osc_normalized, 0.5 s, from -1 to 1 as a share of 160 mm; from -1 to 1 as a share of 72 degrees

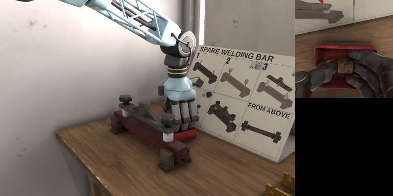R 752 -558 30, 1 0 -100, -94 -34 -1, 22, tips 0 -22 175, 30 16 177, 0 23 178, -30 17 177. Camera -69 -401 426, 94 -7 -33, -9 -100 -3

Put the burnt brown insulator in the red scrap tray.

[0.002, -0.001, -0.003, 0.000, 0.000, 0.000, 0.67, 0.000, -0.042, 0.011, 0.000, 0.000, 0.000, 0.000, 0.054, 0.013, 0.000, 0.007, 0.000]
